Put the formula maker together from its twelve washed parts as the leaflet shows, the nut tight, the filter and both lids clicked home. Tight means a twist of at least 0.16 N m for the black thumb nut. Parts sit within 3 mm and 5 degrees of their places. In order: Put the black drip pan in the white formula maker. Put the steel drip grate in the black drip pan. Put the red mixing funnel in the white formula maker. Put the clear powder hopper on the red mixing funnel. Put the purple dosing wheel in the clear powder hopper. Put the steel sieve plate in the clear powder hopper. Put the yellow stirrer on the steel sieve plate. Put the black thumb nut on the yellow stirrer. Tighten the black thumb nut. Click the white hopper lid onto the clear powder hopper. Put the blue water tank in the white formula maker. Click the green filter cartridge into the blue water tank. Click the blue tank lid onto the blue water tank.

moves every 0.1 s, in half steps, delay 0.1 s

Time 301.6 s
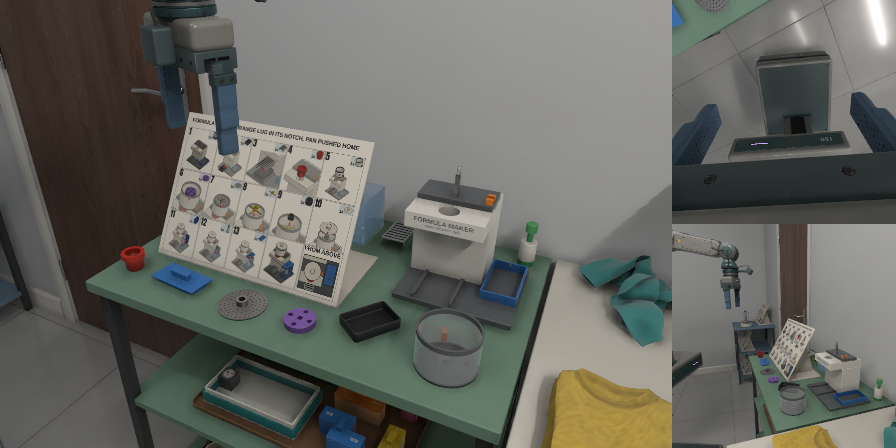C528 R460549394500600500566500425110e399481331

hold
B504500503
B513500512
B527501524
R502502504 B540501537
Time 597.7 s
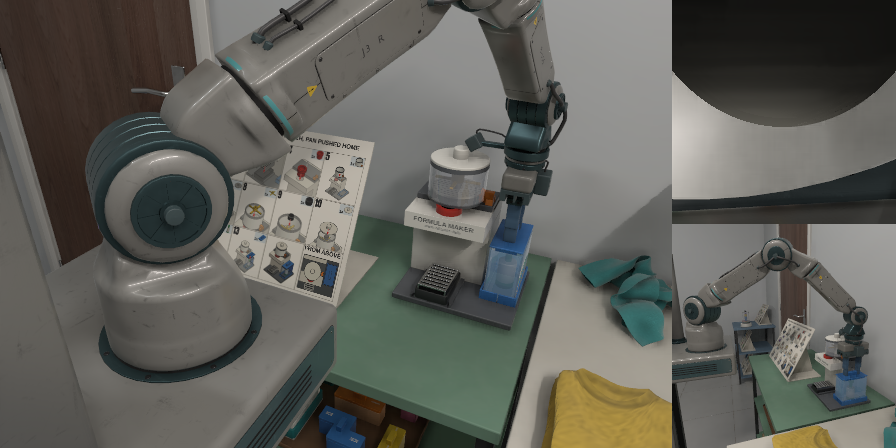C528 R576614453500600500545500589044e531501400

R500502500
R500502500
R500502500
R500502500
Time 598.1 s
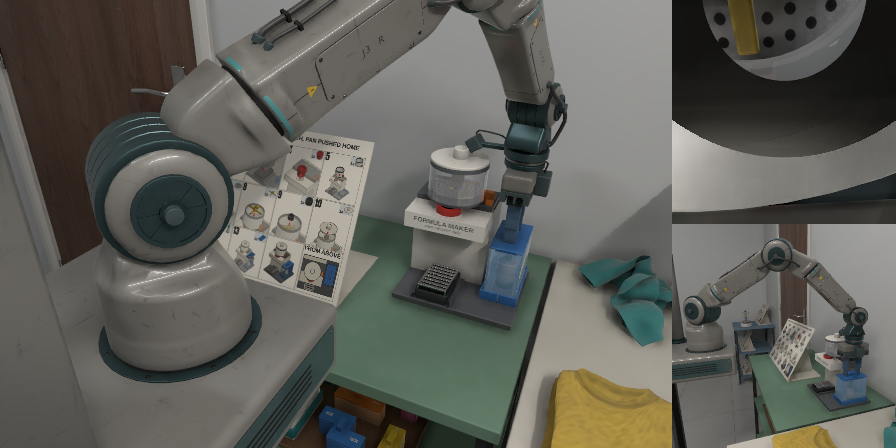C528 R576614453500600500545500589044e531502400

R500502500
R500502500
R502502499
hold
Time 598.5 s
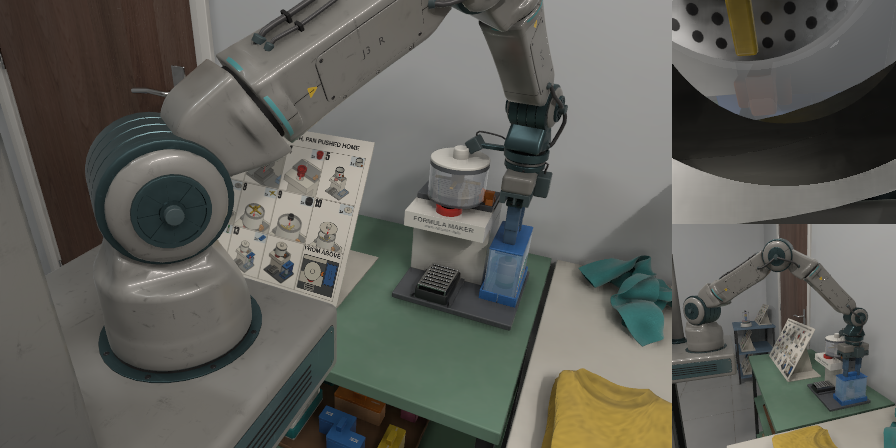C528 R576614453500600500545500589044e531502400

R500504500
hold
hold
R500506500
hold
R500500500
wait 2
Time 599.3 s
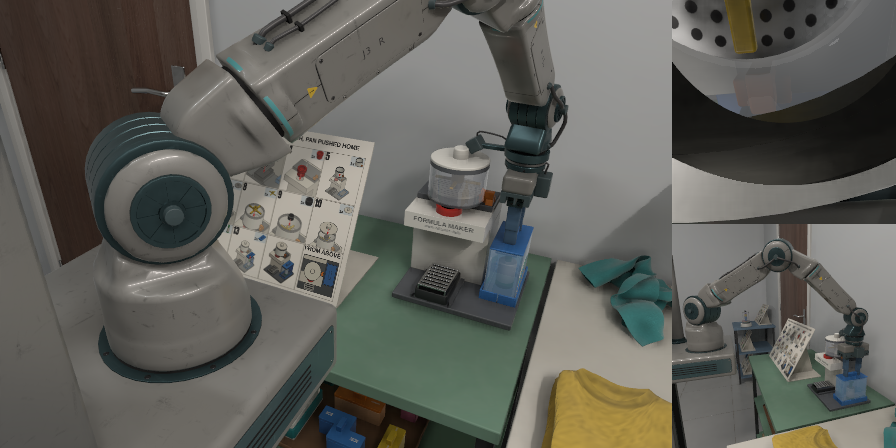C528 R576614453500600500545500589044e531502400

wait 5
R500502500
R500504500
hold
hold
R500506500
hold
R500508500
hold
R499510498
hold
R500512500
hold
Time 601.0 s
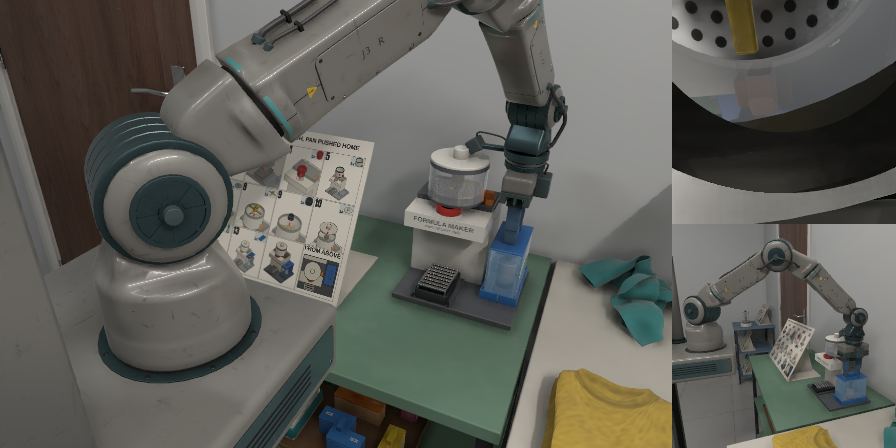C528 R576615453500600500545500589044e531502400

R500512500
R500512500
R500514500
R500516500
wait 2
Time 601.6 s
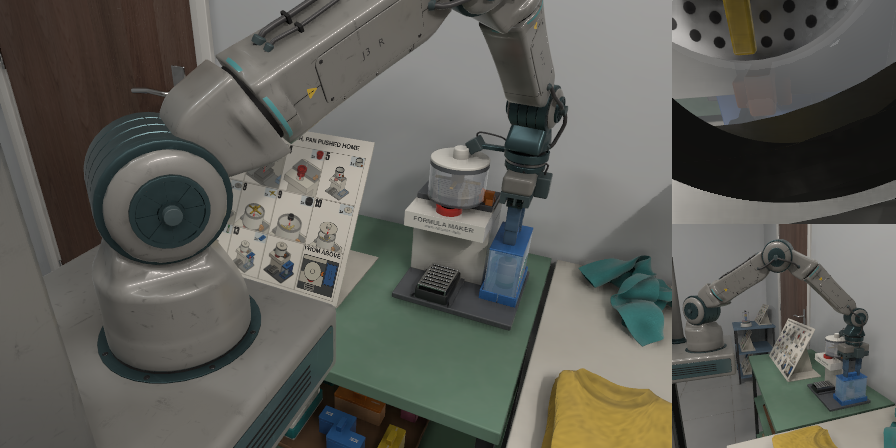C528 R576615453500600500545500589044e532503400

R500514500
R500510500
R500508500
R500504500
R500502500
R502500499
R502498499
hold
R500496500
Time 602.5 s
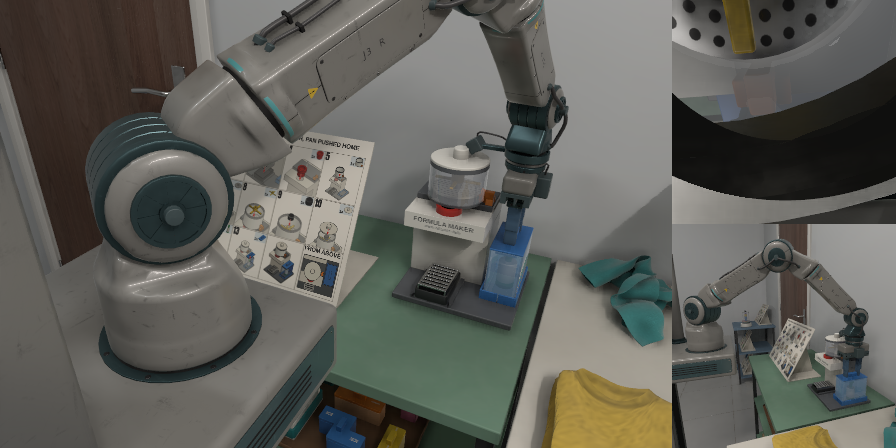C528 R576615453500600500545500589044e531502400

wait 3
R500500500
hold
R500502500
R500502500500500500514
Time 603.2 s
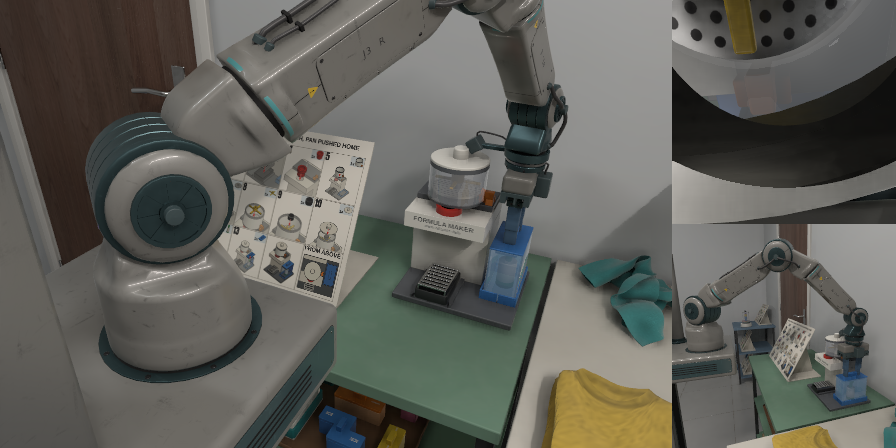C528 R576615453500600500545500589044e531502400

R500502500500500500512
hold
hold
hold
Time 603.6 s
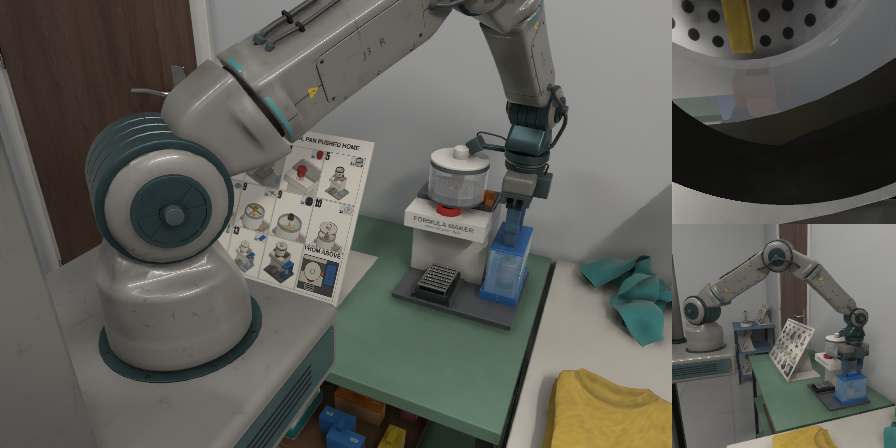C528 R576615453500600500545500589056e531502400

hold
R500498500
R502488499
R501476497500500500505
R503460496
R504450496
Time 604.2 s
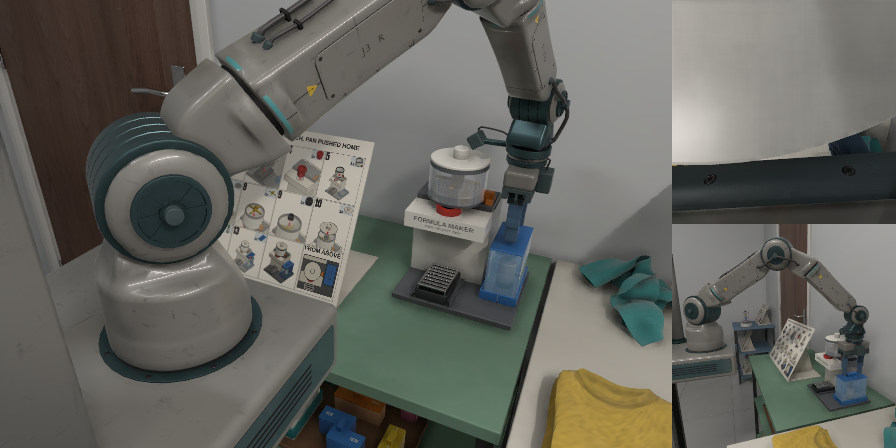C528 R576612452500600500545500589061e531501399

R509448491
R513454485500502500509
R518448473500504500500
R522436464500506500513
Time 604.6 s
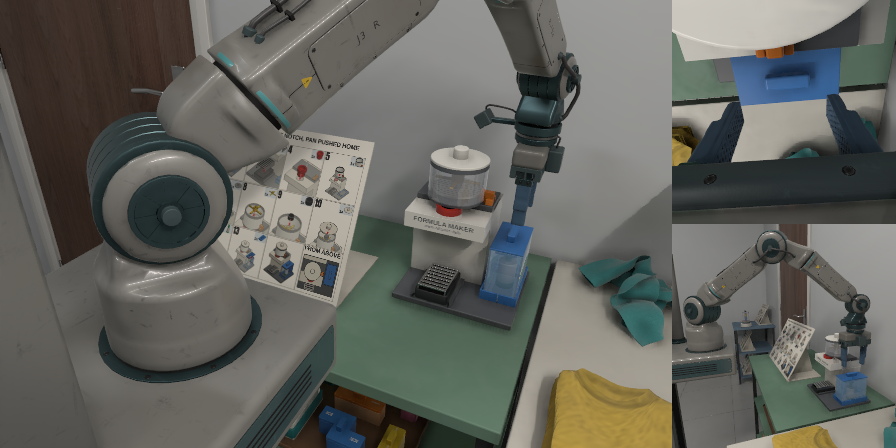C528 R579600449500600500546500589070e529494395

R522430451500510500500
R518434442500514500513
R512442434500518500500
R510446430500522500509
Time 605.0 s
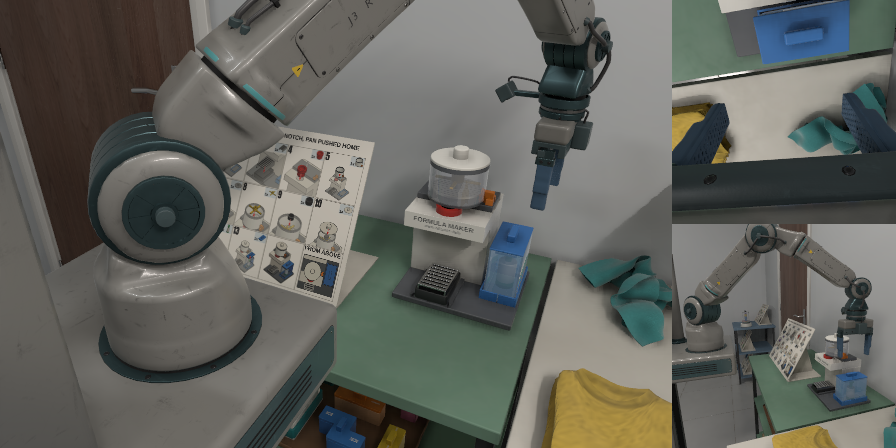C528 R583588440500600500553500585096e526488389

R505450426498524501500
R504452427498526501504
R500460433500524500500
R497470445500522500500
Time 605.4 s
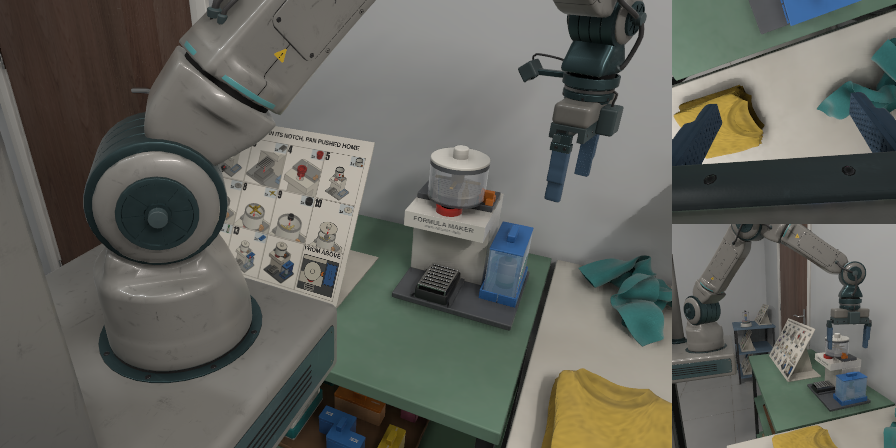C528 R583577423501600500568500573109e520478378

R496482460500518500500
R497488472500512500500
R497494486498506501500
hold
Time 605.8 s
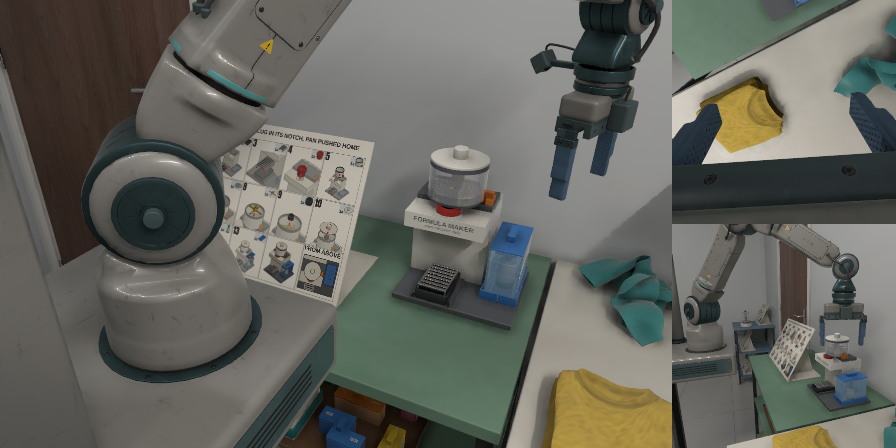C528 R583574417501600500575499567109e517475375

R500500500
hold
hold
hold
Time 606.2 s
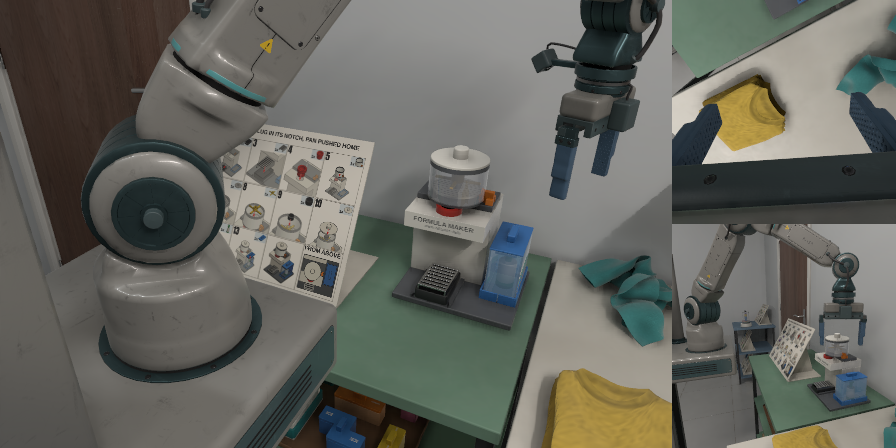C528 R583574417500600499575500566109e517475376

hold
hold
hold
hold
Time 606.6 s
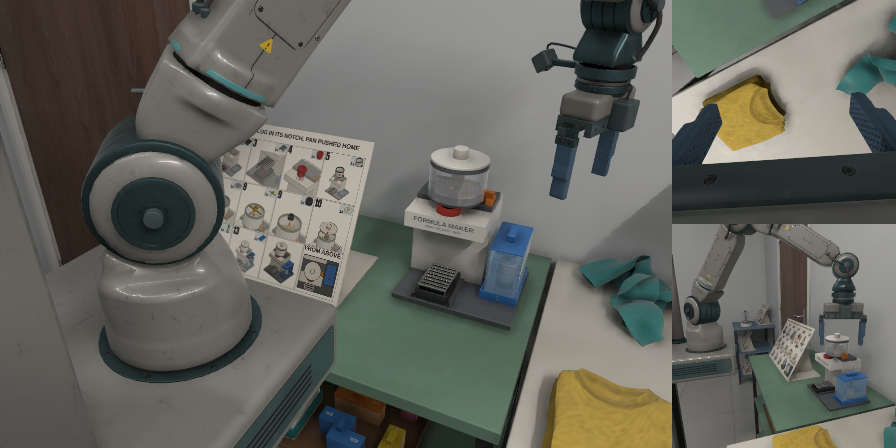C528 R583574417500600499575500566109e517475376

hold
hold
hold
hold
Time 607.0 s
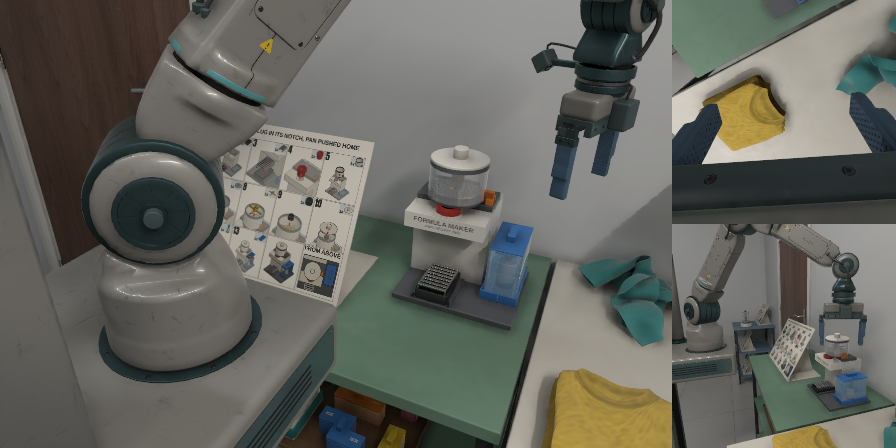C528 R583574417500600499575500566109e517475376

done
